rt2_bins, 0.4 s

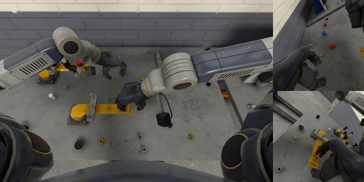R 266 20 170, 0 0 -100, 9 100 0, 40, tips 15 19 124, 24 75 125, 6 75 125, -10 41 66, -22 40 58. L 437 99 148, 0 1 -100, -44 90 1, 41, tips 15 -19 124, 24 -74 125, 6 -75 125, -10 -40 66, -22 -39 59. Base. Head 0 60. Camera 100 1 588, 50 0 -87, 0 -100 0

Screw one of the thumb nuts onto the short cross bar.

0 119 54 111 128 127 122 147 128 128 128 128 128 128 128 128 128 128 127 128 128 127 129 130 59 99 128 128 117 137 128 130 128 128 127 128 129 127 128 128 128 128 128 128 128 128 128 128 128 128
